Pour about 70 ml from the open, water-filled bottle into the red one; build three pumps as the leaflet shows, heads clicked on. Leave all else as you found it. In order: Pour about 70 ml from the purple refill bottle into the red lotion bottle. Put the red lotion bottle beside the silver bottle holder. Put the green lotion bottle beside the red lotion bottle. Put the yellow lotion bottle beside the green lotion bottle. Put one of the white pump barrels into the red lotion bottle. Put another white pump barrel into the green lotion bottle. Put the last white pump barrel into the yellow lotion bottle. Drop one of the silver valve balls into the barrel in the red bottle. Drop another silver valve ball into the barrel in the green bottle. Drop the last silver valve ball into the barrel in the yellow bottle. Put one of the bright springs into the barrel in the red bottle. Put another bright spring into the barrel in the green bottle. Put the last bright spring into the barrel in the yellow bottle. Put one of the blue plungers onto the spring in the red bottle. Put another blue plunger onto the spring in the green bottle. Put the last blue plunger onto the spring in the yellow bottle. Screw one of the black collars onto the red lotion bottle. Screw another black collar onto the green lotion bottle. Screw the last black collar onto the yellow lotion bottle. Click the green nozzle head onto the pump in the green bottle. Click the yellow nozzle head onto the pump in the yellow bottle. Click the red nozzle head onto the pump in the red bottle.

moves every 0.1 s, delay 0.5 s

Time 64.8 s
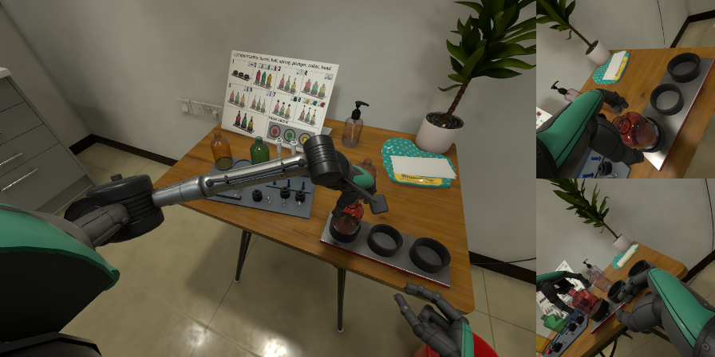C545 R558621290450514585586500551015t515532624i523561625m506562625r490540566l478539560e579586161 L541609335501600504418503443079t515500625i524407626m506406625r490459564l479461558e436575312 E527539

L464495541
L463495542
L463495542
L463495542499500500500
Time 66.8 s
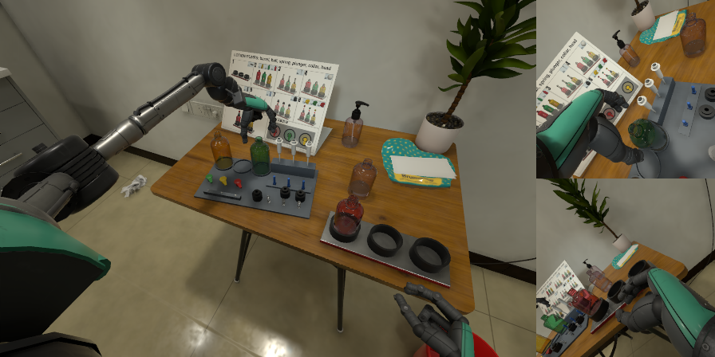C545 R558621290450514585586500551015t515532624i523561625m506562625r490540566l478539560e579586161 L487601398501600501417501444078t515500625i524407626m506406625r490459566l479461559e420559315 E527539

hold
L500499500
L501499500
hold
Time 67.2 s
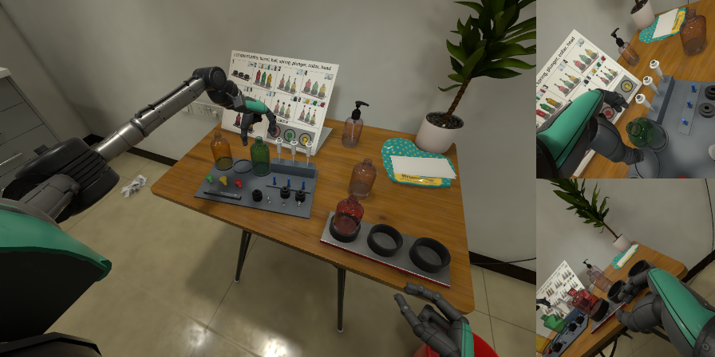C545 R558621290450514585586500551015t515532624i523561625m506562625r490540566l478539560e579586161 L487602398500600501417501444078t515500625i524407626m506406625r490459566l479461559e420560315 E527539

hold
hold
L499509499499500500500
L498519499
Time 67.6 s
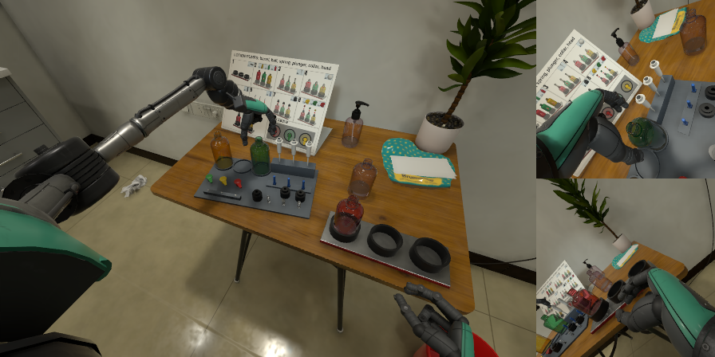C545 R558621290450514585586500551015t515532624i523561625m506562625r490540566l478539560e579586161 L487602398500600501417501444078t515500625i524407626m506406625r490459566l479461559e420560315 E527539

L499526499
L500525499
L500520500
L499515500
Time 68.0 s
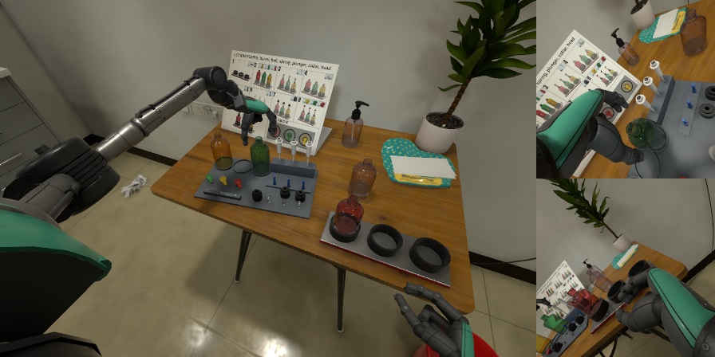C545 R558621290450514585586500551015t515532624i523561625m506562625r490540566l478539560e579586161 L487602398500600501417501444078t515500625i524407626m506406625r490459566l479461559e421560315 E527539

L500507500
hold
hold
Lt500497500i500504500m500505500
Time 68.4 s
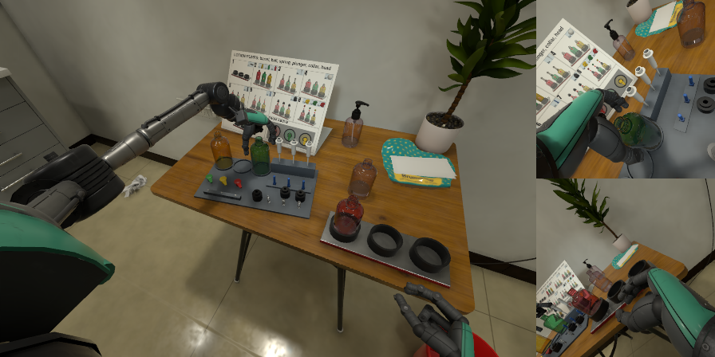C545 R558621290450514585586500551015t515532624i523561625m506562625r490540566l478539560e579586161 L487612397500600500417500444078t515500625i524407626m506406625r490459566l479461559e422563314 E527539

hold
Lt500497500i500504500m500505500
Lt500497500i500504500m500505500
Lm500505500
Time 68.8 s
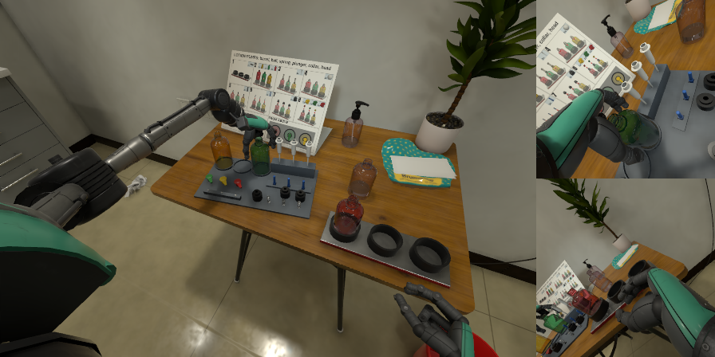C545 R558621290450514585586500551015t515532624i523561625m506562625r490540566l478539560e579586161 L487615397501600500417501444078t515500625i524407626m506406625r490459566l479461559e422564314 E527539

L500500500t500497500i500504500m500505500
Lt500497500i500504500m500505500
Li500504500m500505500
Lt500497500i500504500m500505500
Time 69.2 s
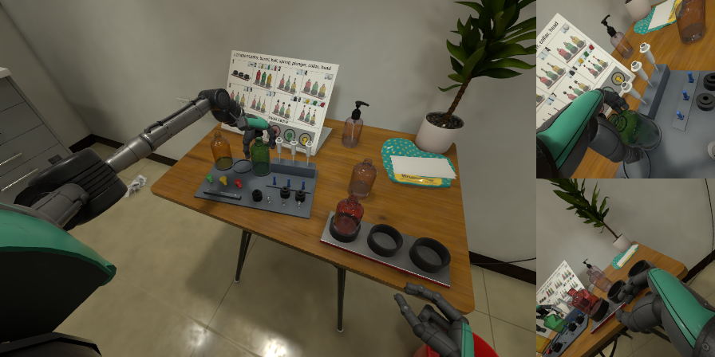C545 R558621290450514585586500551015t515532624i523561625m506562625r490540566l478539560e579586161 L487615397500600500417501444070t515497625i524411626m506412625r490459566l479461559e422564314 E527539

Lt500497500i500505500m500505500
Lt500501500i500505500m500502500
Li500505500m500500499
Lt500496499i499501499m500502499
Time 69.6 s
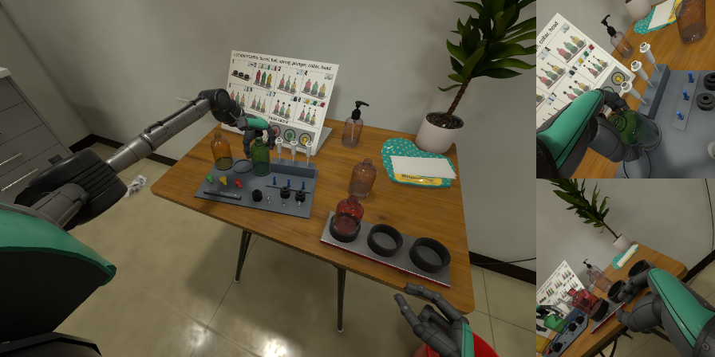C545 R558621290450514585586500551015t515532624i523561625m506562625r490540566l478539560e579586161 L487615397500600500417500444061t515493625i524416626m506418625r490459566l479461559e422564314 E527539

Lt500487499i499503499m500506499r500500498l500499498
Lt501480498i499506499m500508498r500500497l501500497
Lt501482499i499508499m500509498l501499497
Lt501481499i499511499m500511498r500500497l501499497
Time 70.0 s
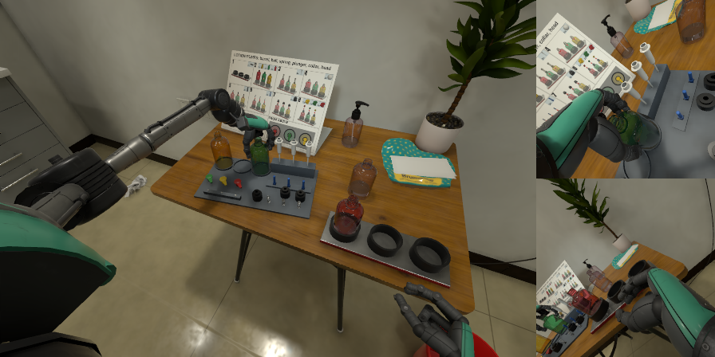C545 R558621290450514585586500551015t515532624i523561625m506562625r490540566l478539560e579586161 L487615397500600500417501444057t515493625i524421626m506422626r490459566l479461559e422564314 E527539

L500494500r500500497
L500484500l500500498
L500474500t501481498i499509499r500500497l500500498
L500470499
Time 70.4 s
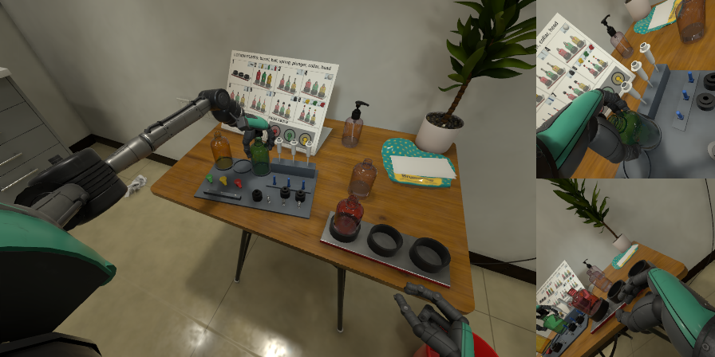C545 R558621290450514585586500551015t515532624i523561625m506562625r490540566l478539560e579586161 L487615397500600500417501444054t515491624i524421625m506422625r490459563l479461557e422564314 E527539

L501466499r500499497l500499498e495486504
L502461498
L504456496
L507453493r499499499l500499499
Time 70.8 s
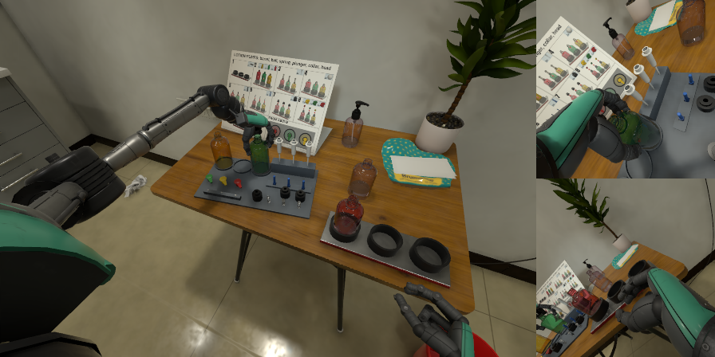C545 R558621290450514585586500551015t515532624i523561625m506562625r490540566l478539560e579586161 L487611397500600500417500444054t515492625i524422625m506424625r490459560l479460554e422563314 E527539

L513456487
L521463480
L528475474
L533487469
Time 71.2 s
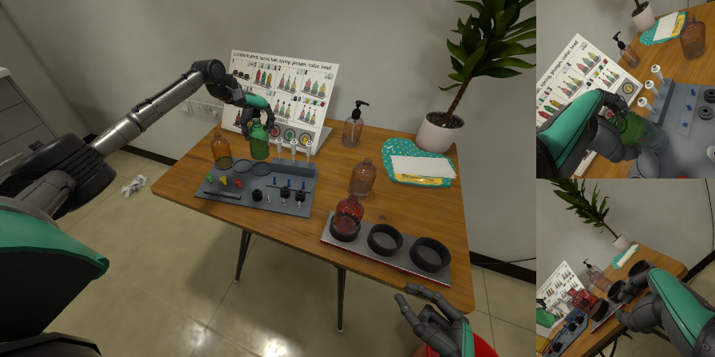C545 R558621290450514585586500551015t515532624i523561625m506562625r490540566l478539560e579586161 L488596397500600501417501444053t515492625i524422625m506424625r490459557l479459552e420558316 E527539

L537495465499500500500
L539499462
L540500461e510502503
L540500461
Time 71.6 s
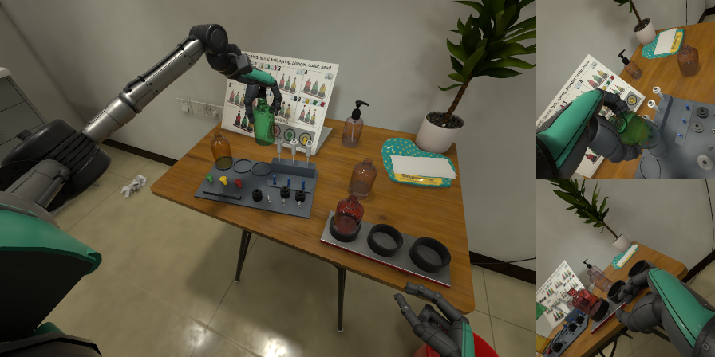C545 R558621290450514585586500551015t515532624i523561625m506562625r490540566l478539560e579586161 L494579391500600501417501444053t515491624i524422625m506424625r490458557l478458551e420553317 E527539

L540498461
L540499461
L541499461
L540499461
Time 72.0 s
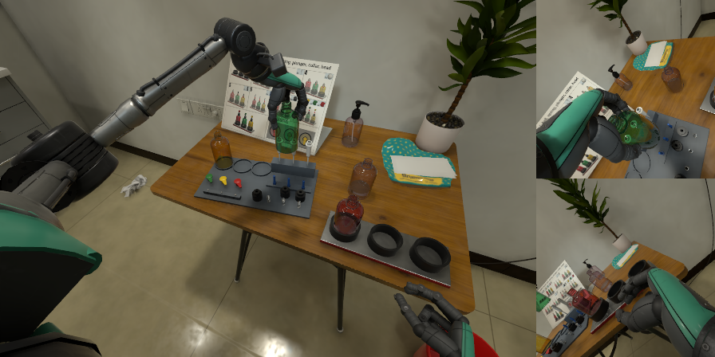C545 R558621290450514585586500551015t515532624i523561625m506562625r490540566l478539560e579586161 L509577376500600500417501444053t515491624i524422625m506424625r490458557l478458551e422555318 E527539

L540499461
L540499461
L539500463e533500504
L536500466
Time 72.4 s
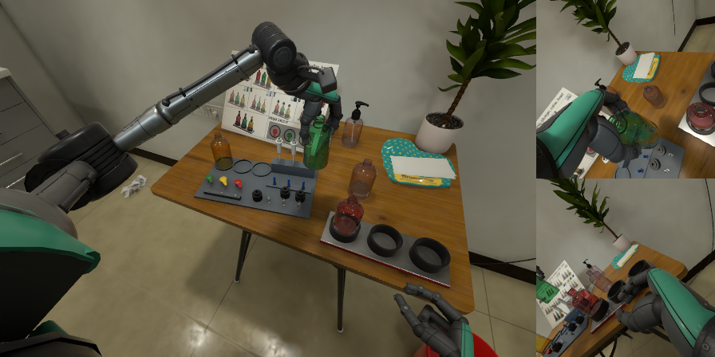C545 R558621290450514585586500551015t515532624i523561625m506562625r490540566l478539560e579586161 L526577360501600500418501443053t515491624i524422625m506424625r490458557l478458551e428556319 E527539

L531504470
L525512475
L520525480
L518537482500500501500
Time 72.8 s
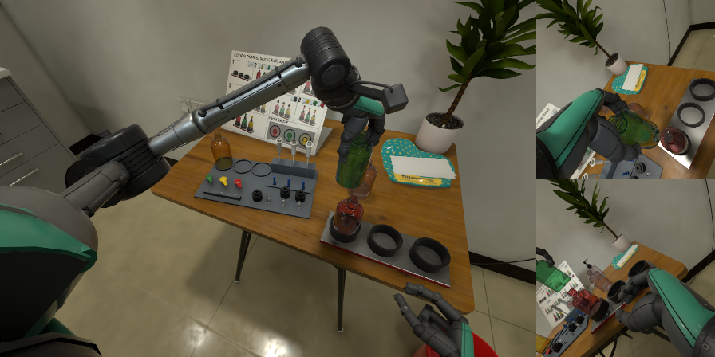C545 R558621290450514585586500551015t515532624i523561625m506562625r490540566l478539560e579586161 L542577344501600500418501443053t515491624i524422625m506424625r490458557l478458551e440559321 E527539

L516542484
L514542486
L510536489
L506528493e501509495
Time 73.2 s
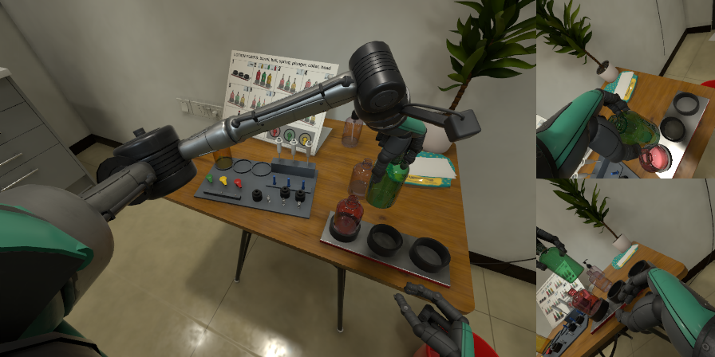C545 R558621290450514585586500551015t515532624i523561625m506562625r490540566l478539560e578586161 L554580332501600500418501443053t515491624i524422625m506424625r490458557l478458551e452559321 E527539

L502518497
hold
hold
hold
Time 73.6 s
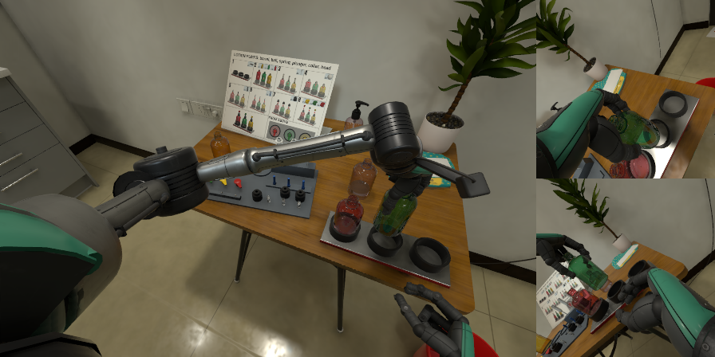C545 R558621290450514585586500551015t515532624i523561625m506562625r490540566l478539560e579586161 L561597325500600500418500443053t515491624i524422625m506424625r490458557l478458551e457567318 E527539

hold
L501505502501500500500
L503511503
L502516502501500500500
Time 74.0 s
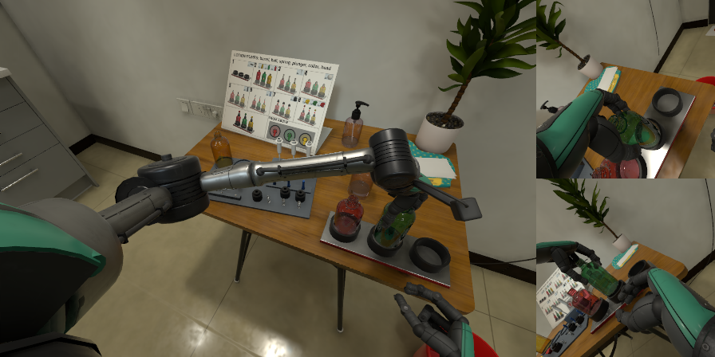C545 R558621290450514585586500551015t515532624i523561625m506562625r490540566l478539560e579586161 L562603324500600500418500443053t515491624i524422625m506424625r490458557l478458551e457569316 E527539

L501517500
L500517499
L500515500
hold
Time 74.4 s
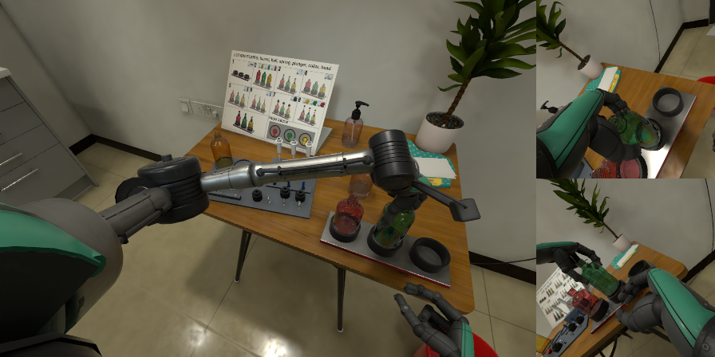C545 R558621290450514585586500551015t515532624i523561625m506562625r490540566l478539560e579586161 L562605325500600501418500443053t515491624i524422625m506424625r490458557l478458551e457570316 E527539

L500503500
hold
hold
Lt501485499i500506499m500508498r500499499
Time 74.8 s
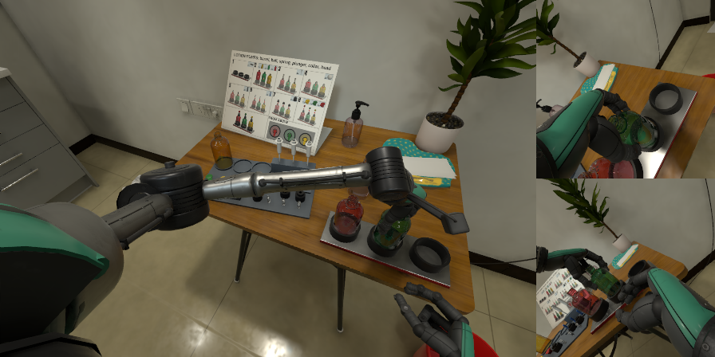C545 R558621290450514585586500551015t515532624i523561625m506562625r490540566l478539560e579586161 L563611325500600501418501443053t515491624i524422625m506424625r490458557l478458551e457572315 E527539

Lt500495500i500502500m500503499
Lt500501500i500499500m500499500r500501500
Lt500501500m500499500r500501500
Lt500502500i500498500m500498500
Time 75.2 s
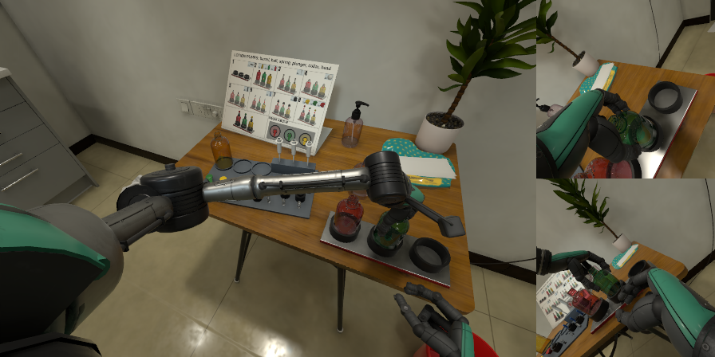C545 R558621290450514585586500551015t515532624i523561625m506562625r490540566l478539560e579586161 L563613325500600502418501443053t515491624i524422625m506424625r490458557l478458551e457573314 E527539

Lt500502500i500498500m500498500
Lt500505500i500493500m500493500r500500502l500501501
Lt500509500i500487500m500486500r500501504
Lt500506500m500487500l501502505
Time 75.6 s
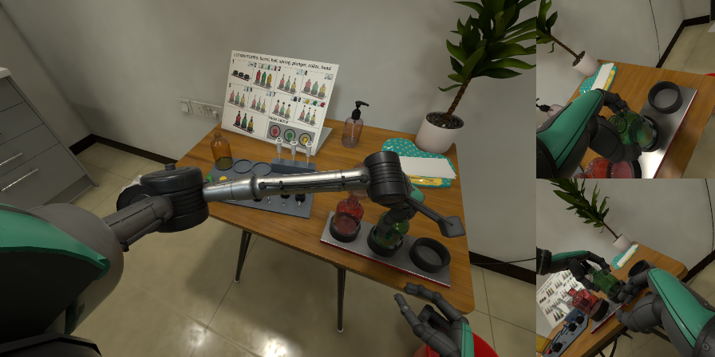C545 R558621290450514585586500551015t515532624i523561625m506562625r490540566l478539560e579586161 L563613325500600501418501443056t515493624i524421625m506423625r490458556l478458551e457573314 E527539

Lt500501500r500501506l501501504
L500497500
L499486500r500500504l500500502
L498475502r500500502
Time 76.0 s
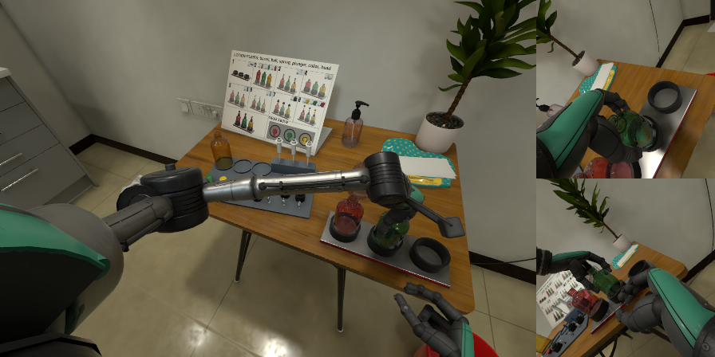C545 R558621290450514585586500551015t515532624i523561625m506562625r490540566l478539560e579586161 L563613325500600501418501443065t515497624i524416626m506417625r490458557l478459552e457573314 E527539

L491467507r500500502l500500502
L483466513500499500500e487484510
L473471520500498500500l500500502
L466477526500498500500
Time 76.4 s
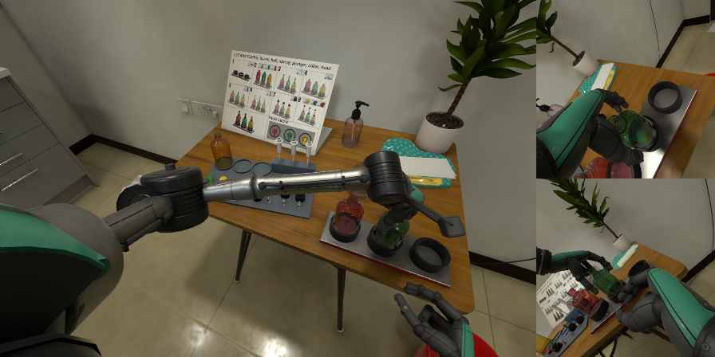C545 R558621290450514585586500551015t515532624i523561625m506562625r490540566l478539560e579586161 L563612325500600501418501443079t515500624i524407625m506407625r490460564l479460556e457573314 E527539

L460487529499498500500
L458494531499498500500
L456499533
L456501533500498500500
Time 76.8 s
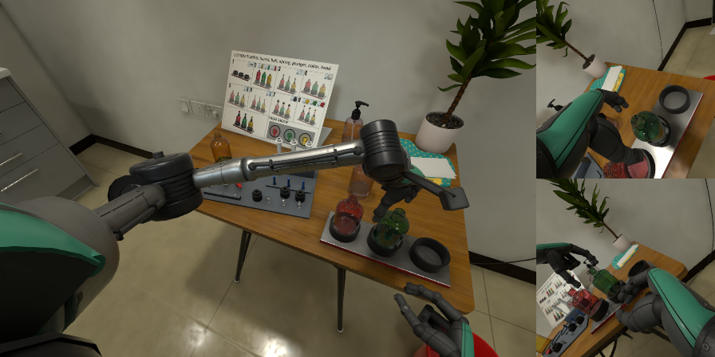C545 R558621290450514585586500551015t515532624i523561625m506562625r490540566l478539560e579586161 L558600329500600502418501443078t515500625i524407625m506407625r490460566l478460558e454569317 E527539

L456502533
L457502532499498500500e465488494
L457501533499498500500
L456501533500498500500
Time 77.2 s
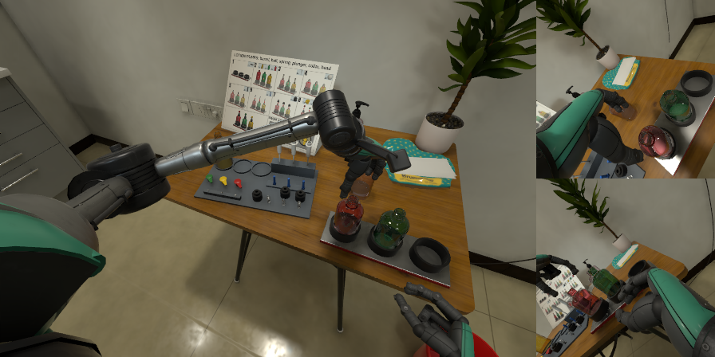C545 R558621290450514585586500551015t515532624i523561625m506562625r490540566l478539560e579586161 L542595341501600501420501440078t515500625i524407625m506407625r490460566l478460559e440565319 E527539

L456502533500498500500
L456502533500498500500
L456502533500498500500
L456502533500498500500
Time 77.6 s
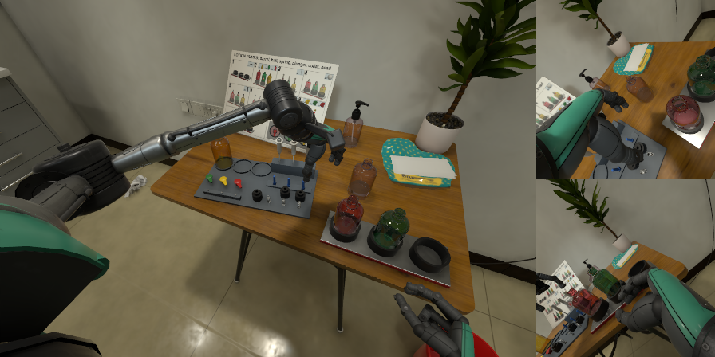C545 R558621290450514585586500551015t515532624i523561625m506562625r490540566l478539560e579586161 L523596355501600501421501438078t515500625i524407625m506407625r490460566l478460559e424561316 E527539

L456502533500497500500
L456501533
L456501532500498500500
L457502532500498500500
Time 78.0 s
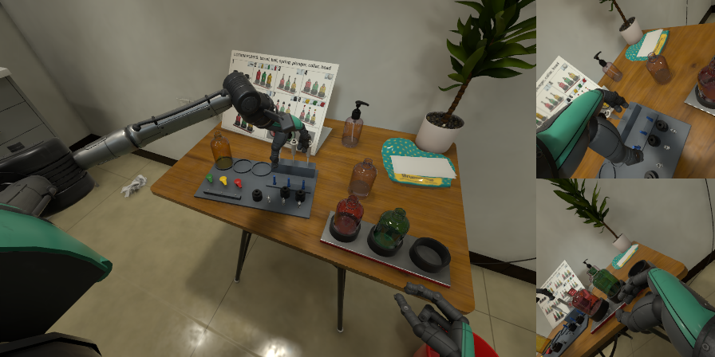C545 R558621290450514585586500551015t515532624i523561625m506562625r490540566l478539560e579586161 L505596369500600501423501436078t515500625i524407625m506407625r490460566l478460559e413557313 E527539

L456502533500498500500e497494499
L457502532501498500500
L458501532501498500500
L460502530500498500500
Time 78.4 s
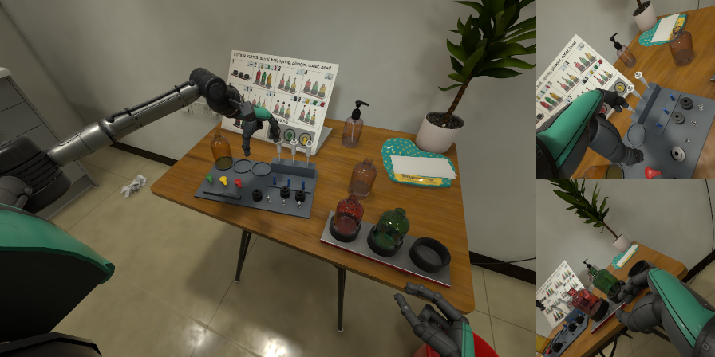C545 R558621290450514585586500551015t515532624i523561625m506562625r490540566l478539560e579586161 L487597382501600501425501434078t515500625i524407625m506407625r490460566l478460559e407554309 E527539

L466501525500498500500
L474501519
L483505513
L489508508
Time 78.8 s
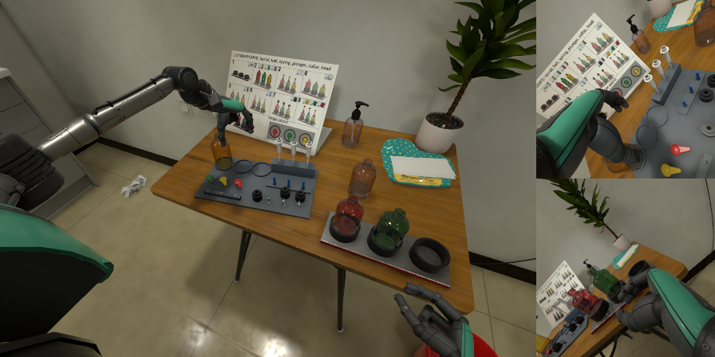C545 R558621290450514585586500551015t515532624i523561625m506562625r490540566l478539560e579586161 L469599396501600501426501432078t515500625i524407625m506407625r490460566l478460559e406553309 E527539

L496507503
hold
L500500500
hold
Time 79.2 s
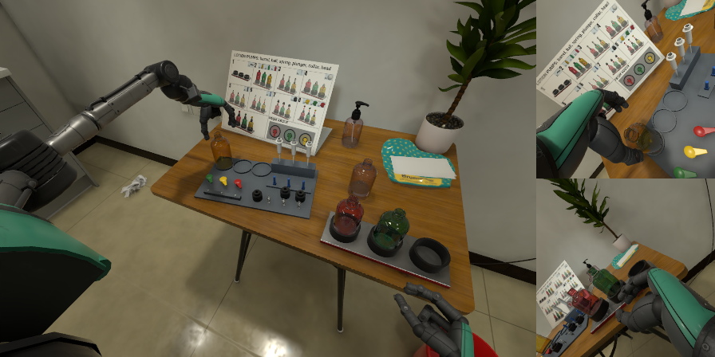C545 R558621290450514585586500551015t515532624i523561625m506562625r490540566l478539560e579586161 L457600406501600500428501431078t515500625i524407625m506407625r490460566l478460559e409553311 E527539

L500501500
L500509500500499501500
L499519500
L499526499
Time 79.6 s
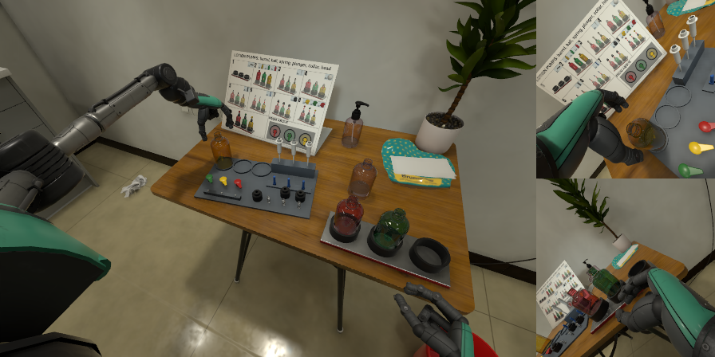C545 R558621290450514585586500551015t515532624i523561625m506562625r490540566l478539560e579586161 L455602407501600500428501431078t515500625i524407625m506407625r490460566l478460559e411554312 E527539

L500526500
L500522500
L500515500
L500508499
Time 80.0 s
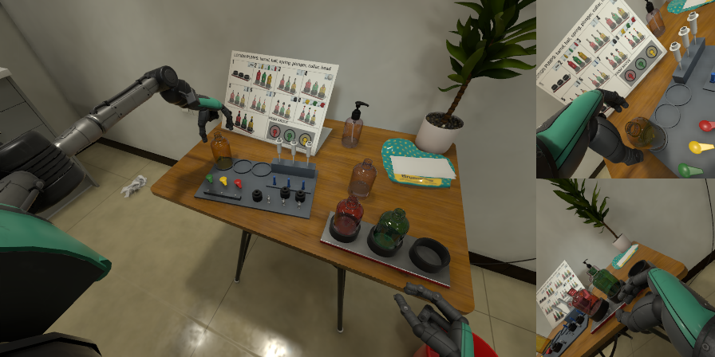C545 R558621290450514585586500551015t515532624i523561625m506562625r490540566l478539560e579586161 L455605407500600500428500430078t515500625i524407625m506407625r490460566l478460559e411554312 E527539

hold
hold
Lt500498500i500503500m500503500
Lt500496500i500505500m500505500
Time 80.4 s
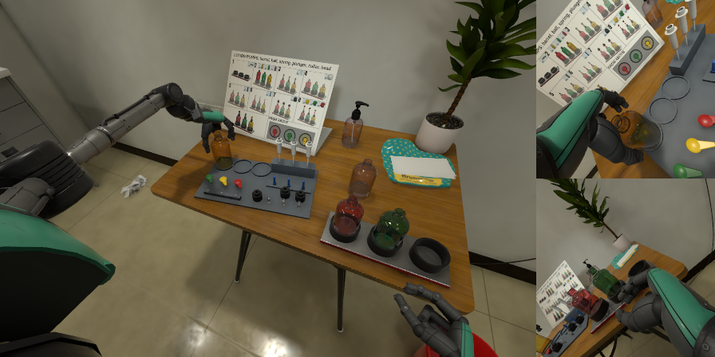C545 R558621290450514585586500551015t515532624i523561625m506562625r490540566l478539560e579586161 L454614407500600500428500430078t515500625i524407625m506407625r490460566l478460559e412558312 E527539

Lt500496500
Lt500496500i500505500m500505500
Lt500496500i500505500m500505500
Lt500496500i500505500m500505500
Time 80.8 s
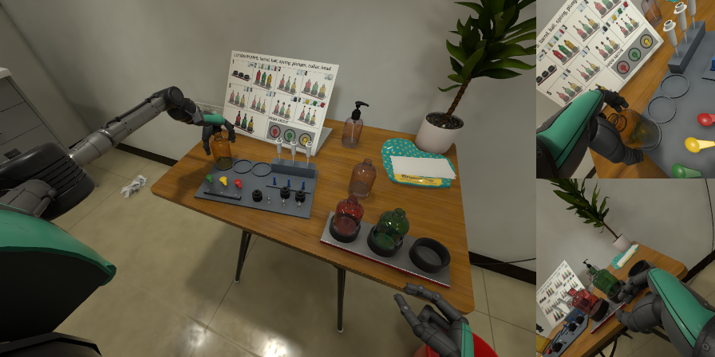C545 R558621290450514585586500551015t515532624i523561625m506562625r490540566l478539560e579586161 L454616407500600500428500430078t515500625i524407625m506407625r490460566l478460559e413559312 E527539

Lt500496500i500505500m500505500
Lt500496500i500505500m500505500
Lt500496500i500505500m500505500
Lt500496500i500501500m500505500
